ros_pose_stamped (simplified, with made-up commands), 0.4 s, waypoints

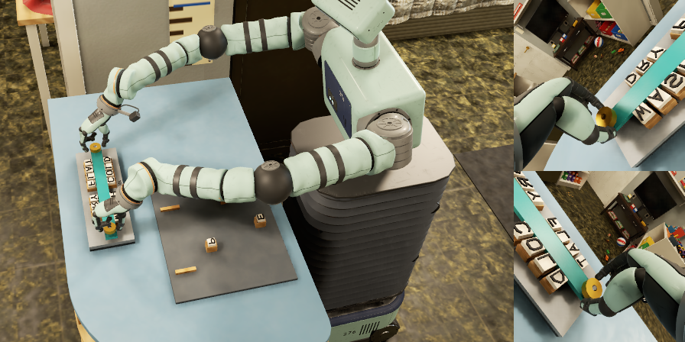R 743 -153 56, 1 0 -100, 98 22 1, 22, tips 13 15 104, 13 63 105, 6 36 63. L 741 137 58, 0 0 -100, -100 6 0, 19, tips 11 -18 104, 13 -61 105, 5 -37 59. Base. Camera 764 1157 1308, -25 -65 -72, -96 28 8
right_pose: {position: {x: 0.7430, y: -0.1534, z: 0.0561}, orientation: {x: 0.626, y: 0.780, z: 0.005, w: 0.003}}
right_gripper: {position: 0.0216}
right_thumb: {thumb_x: 0.0127, thumb_y: 0.0155, thumb_z: 0.1042}
right_index: {index_x: 0.0130, index_y: 0.0631, index_z: 0.1055}
right_middle: {middle_x: 0.0055, middle_y: 0.0362, middle_z: 0.0626}
left_pose: {position: {x: 0.7415, y: 0.1373, z: 0.0582}, orientation: {x: -0.686, y: 0.728, z: -0.002, w: 0.001}}
left_gripper: {position: 0.0188}
left_thumb: {thumb_x: 0.0108, thumb_y: -0.0177, thumb_z: 0.1044}
left_index: {index_x: 0.0132, index_y: -0.0607, index_z: 0.1054}
left_middle: {middle_x: 0.0055, middle_y: -0.0374, middle_z: 0.0585}
base: {forward: 0.0000, left: 0.0000, turn_left: 0.000}

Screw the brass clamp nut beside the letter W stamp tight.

right_pose: {position: {x: 0.7431, y: -0.1536, z: 0.0560}, orientation: {x: 0.627, y: 0.779, z: 0.005, w: 0.003}}
right_gripper: {position: 0.0221}
right_thumb: {thumb_x: 0.0125, thumb_y: 0.0153, thumb_z: 0.1042}
right_middle: {middle_x: 0.0055, middle_y: 0.0367, middle_z: 0.0620}
left_gripper: {position: 0.0000}
left_thumb: {thumb_x: 0.0089, thumb_y: -0.0310, thumb_z: 0.1020}
left_index: {index_x: 0.0153, index_y: -0.0469, index_z: 0.1029}
left_middle: {middle_x: 0.0055, middle_y: -0.0374, middle_z: 0.0586}
base: {forward: -0.0001, left: 0.0000, turn_left: 0.000}
